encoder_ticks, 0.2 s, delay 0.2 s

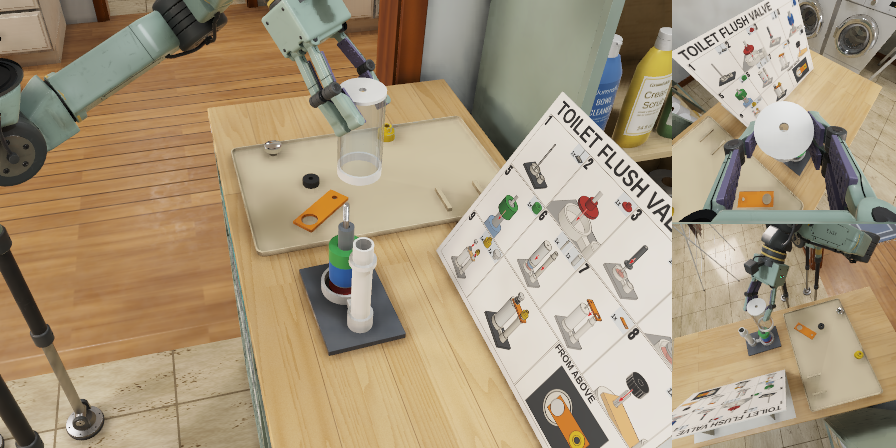R joints -26 105 51 96 87 87 -25, 718 -283 1154, 42 -53 -73, -78 -62 0, 57. Torso joints 580. Base. Camera 513 -931 1565, 19 72 -66, 97 -25 1
1752,3243,2626,3136,3043,3041,1765,57,580,0,0,2048

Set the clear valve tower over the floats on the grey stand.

1777,3242,2636,3165,3036,3026,1749,50,580,0,0,2048
